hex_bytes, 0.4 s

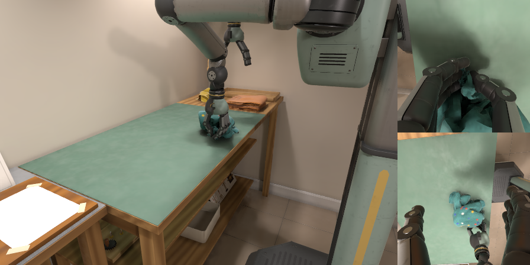R 158 104 1180, 0 100 0, 87 0 -49, 126, tips 0 -75 145, 23 74 147, 0 74 147, -23 74 147. L 66 359 907, 0 100 0, -91 0 41, 7, tips 0 16 146, 23 0 146, 0 -9 148, -23 -11 147. Base. Camera 1207, 0 36 93, 100 1 0

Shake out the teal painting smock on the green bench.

80080080080080080000080080080080080080080080080080080080086582A618800800800FFF80080080080080080080080080080084F804800800800
